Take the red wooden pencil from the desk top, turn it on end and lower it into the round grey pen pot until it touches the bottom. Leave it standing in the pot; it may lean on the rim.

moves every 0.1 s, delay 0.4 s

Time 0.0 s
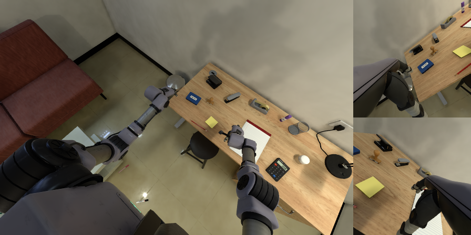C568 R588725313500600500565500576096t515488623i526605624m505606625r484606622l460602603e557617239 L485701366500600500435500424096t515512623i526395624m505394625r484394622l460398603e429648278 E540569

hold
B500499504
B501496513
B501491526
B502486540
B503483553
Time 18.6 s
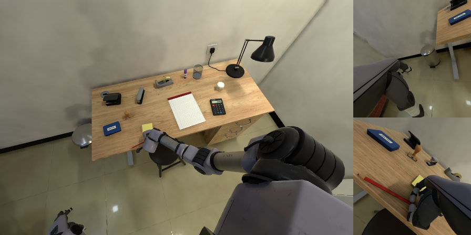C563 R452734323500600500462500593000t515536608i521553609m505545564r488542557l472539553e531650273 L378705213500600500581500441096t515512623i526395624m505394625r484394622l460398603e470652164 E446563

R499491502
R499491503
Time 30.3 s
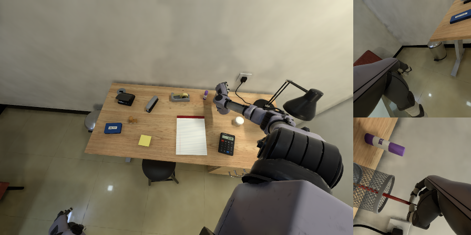C563 R590693411570526567435482574000t515537608i521553609m505545564r488542557l472539553e603627308 L379705212500600500582500442096t515512623i526395624m505394625r484394622l460398603e472652164 E446563

R500503500
R500503500
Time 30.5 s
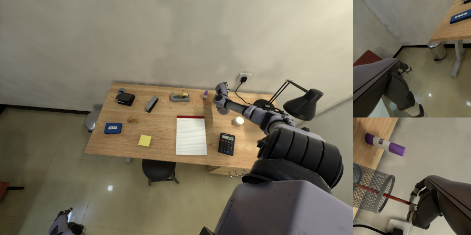C563 R590693411570526567435482574000t515537608i521553609m505545564r488542557l472539553e603627308 L379705212500600500582500442096t515512623i526395624m505394625r484394622l460398603e472652164 E446563

R500502500
R500502500
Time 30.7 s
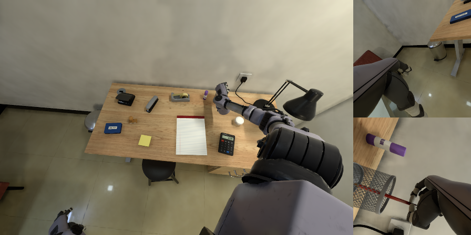C563 R590694411570526567435482574000t515537608i521553609m505545564r488542557l472539553e602628307 L379705212500600500582500442096t515512623i526395624m505394625r484394622l460398603e472652164 E446563

R500502500
R499502501
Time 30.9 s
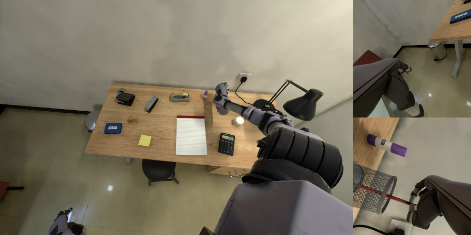C563 R590694411570526567435482574000t515537608i521553609m505545564r488542557l472539553e602628307 L379705212500600500582500442096t515512623i526395624m505394625r484394622l460398603e472652164 E446563

hold
R500501500
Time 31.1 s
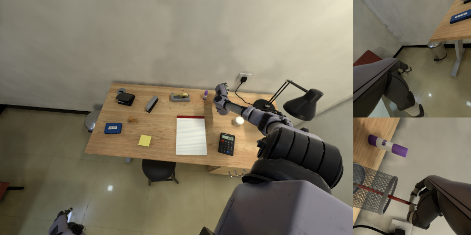C563 R590695411570526567435482574000t515537608i521553609m505545564r488542557l472539553e601629307 L379705212500600500582500442096t515512623i526395624m505394625r484394622l460398603e472652164 E446563

R501502500
R501503499
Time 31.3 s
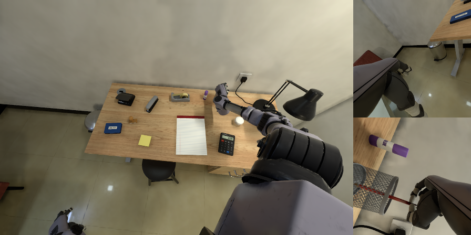C563 R590695411570526567435482574000t515537608i521553609m505545564r488542557l472539553e601629307 L379705212500600500582500442096t515512623i526395624m505394625r484394622l460398603e472652164 E446563

R500503500
R500502500
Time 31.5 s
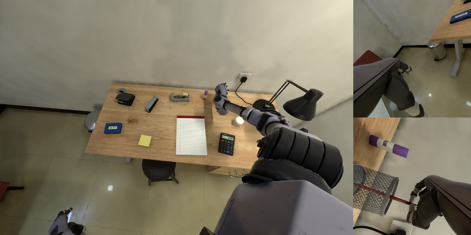C563 R590696411570526567435482574000t515537608i521553609m505545564r488542557l472539553e600629307 L379705212500600500582500442096t515512623i526395624m505394625r484394622l460398603e472652164 E446563

R500502500
hold
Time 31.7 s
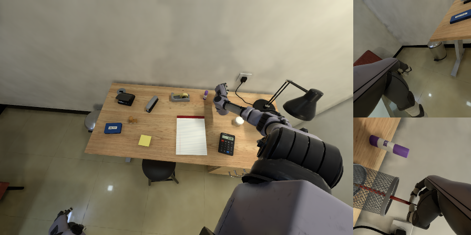C563 R590696411570526567435482574000t515537608i521553609m505545564r488542557l472539553e600630307 L379705212500600500582500442096t515512623i526395624m505394625r484394622l460398603e472652164 E446563

R499502500
R500500500
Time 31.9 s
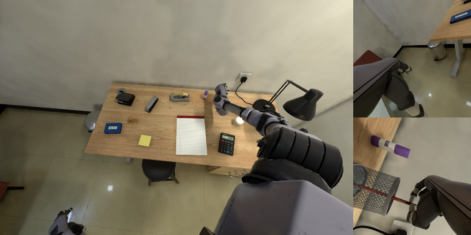C563 R590697411570526567435482574000t515537608i521553609m505545564r488542557l472539553e600630307 L379705212500600500582500442096t515512623i526395624m505394625r484394622l460398603e472652164 E446563

R500500499
hold
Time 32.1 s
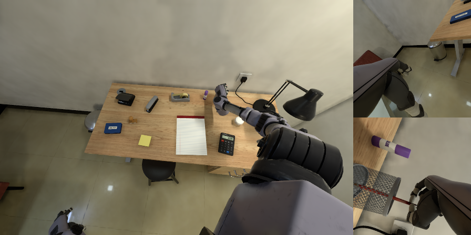C563 R590697411570526567435482574000t515537608i521553609m505545564r488542557l472539553e599630307 L379705212500600500582500442096t515512623i526395624m505394625r484394622l460398603e472652164 E446563

hold
hold
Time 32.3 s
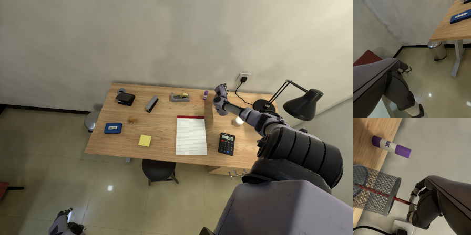C563 R590697411570526567435482574000t515537608i521553609m505545564r488542557l472539553e599631306 L379705212500600500582500442096t515512623i526395624m505394625r484394622l460398603e472652164 E446563

hold
Rt501502499i500497498
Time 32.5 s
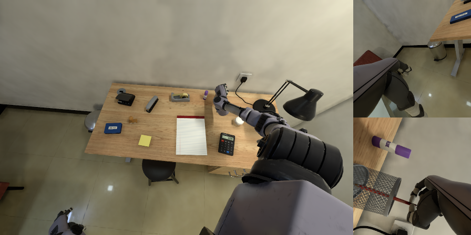C563 R590697411570526567435482574000t515537608i521553609m505545564r488542557l472539553e599631306 L379705212500600500582500442096t515512623i526395624m505394625r484394622l460398603e472652164 E446563

Rt500501500i500499500
Rt500499500i500501500
hold
Rt500498500i500501500
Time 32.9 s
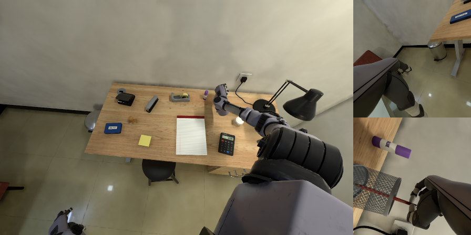C563 R590697411570526567435482574000t515537608i521553609m505545564r488542557l472539553e599631306 L379705212500600500582500442096t515512623i526395624m505394625r484394622l460398603e472652164 E446563

Rt500498500i500503500m500500502r500500501l500500501
Rt500499500i500504500m500499505r500499505l500499504
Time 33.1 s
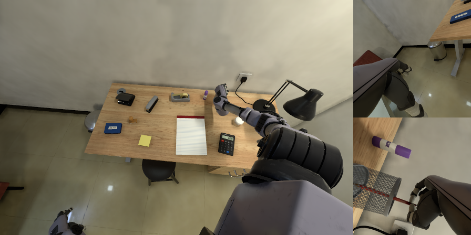C563 R590697411570526567435482574000t515537608i521553609m505545564r488542557l472539553e599631306 L379705212500600500582500442096t515512623i526395624m505394625r484394622l460398603e472652164 E446563

Rt500501500m500499507r500499505l500499504
Rt500499500i500503500m500500506r500499505l500499504
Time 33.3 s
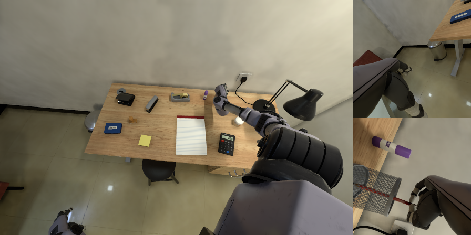C563 R590697411570526567435482574000t515536608i521554609m505545564r488542557l472539553e599631306 L379705212500600500582500442096t515512623i526395624m505394625r484394622l460398603e472652164 E446563

Rt500498500i500503500m500500504r500499504l500499503
Rm500500503
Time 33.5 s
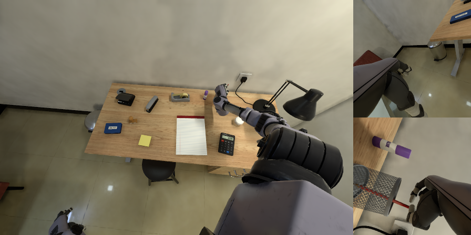C563 R590697411570526567435482574000t515535608i522555609m505545565r488542558l472539553e599631306 L379705212500600500582500442096t515512623i526395624m505394625r484394622l460398603e472652164 E446563

Rr500500502
Rt500498500i500502500l500500501
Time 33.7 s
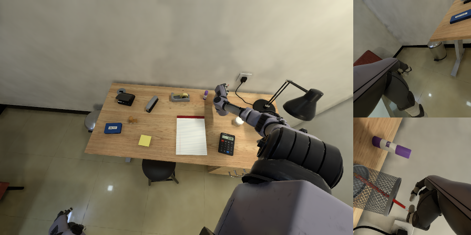C563 R590697411570526567435482574001t515535608i522557609m505544569r489541561l473538556e599631306 L379705212500600500582500442096t515512623i526395624m505394625r484394622l460398603e472652164 E446563

Rt500496500i500503500
Ri500503500
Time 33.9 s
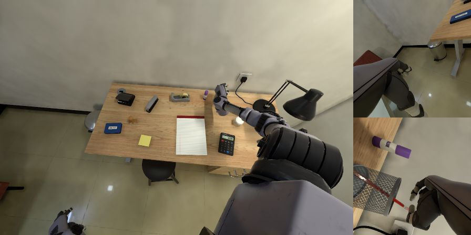C563 R590697411570526567435482574003t515534608i522559609m505544572r489540564l473538558e599631306 L379705212500600500582500442096t515512623i526395624m505394625r484394622l460398603e472652164 E446563

hold
Rt500498500i500502500
Rt500497500i500503500
